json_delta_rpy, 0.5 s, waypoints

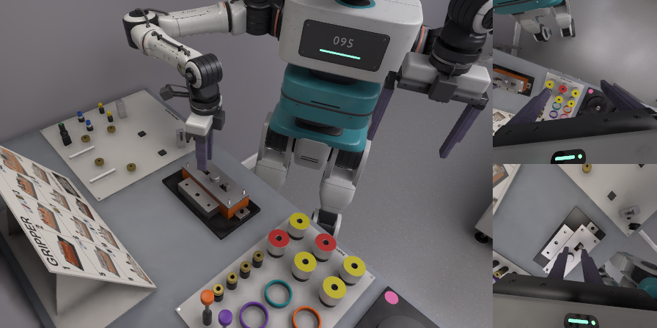R 400 -258 960, 0 0 -100, -100 -6 0, 32. L 407 167 1174, 0 0 -100, 0 100 0, 128. Base. Camera 1012 -13 1613, -69 -15 -71, -29 95 8

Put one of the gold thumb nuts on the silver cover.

{"right": {"position": {"x": -56.5, "y": -179.1, "z": -21.1}, "rotation": {"roll": 0.1, "pitch": 0.3, "yaw": 13.7}}, "left": {"position": {"x": -0.1, "y": -0.1, "z": 0.1}}, "base": {"forward": -0.2, "left": 0.0, "turn_left": 0.0}}
